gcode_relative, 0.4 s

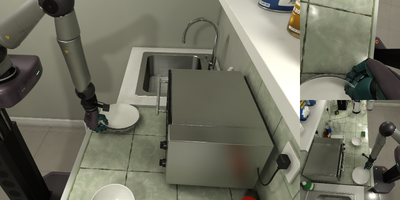R 420 61 49, 37 59 -72, -38 -61 -69, 0, tips 16 43 122, 23 58 125, 4 58 125, -12 57 120, -28 55 109. Camera 681 -711 820, -5 78 -62, 100 7 0

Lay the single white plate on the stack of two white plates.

G91 G1 X0.0 Y-0.7 Z0.0 A0.0 B0.0 C0.0 S27.8
M100 (thumb) -1.2 -13.6 2.4
M100 (index) -1.6 12.8 0.3
M100 (middle) 0.1 8.9 0.9
M100 (ring) -0.1 10.1 1.1
M100 (little) -0.4 9.9 0.0
